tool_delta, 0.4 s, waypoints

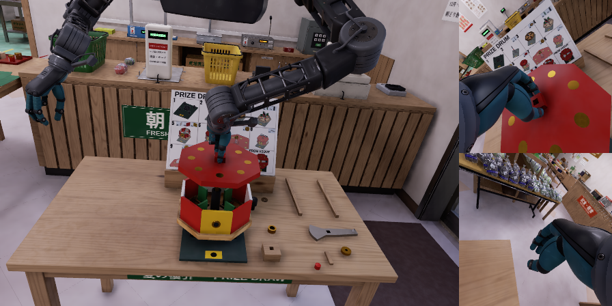R -462 374 810, 0 100 0, -57 0 -82, 22, tips 15 29 124, 24 66 126, 7 65 125, -10 41 66. L 18 447 817, 0 100 1, 4 1 -100, 26, tips 14 -26 124, 24 -67 125, 5 -67 125, -11 -43 56. Base. Camera 1516, 5 47 88, 99 -10 0

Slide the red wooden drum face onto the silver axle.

R500500500t500500500i500500500m500500500r500499500 L500500543500500501485t504465486i498518494m500518493r500500500 B500500500
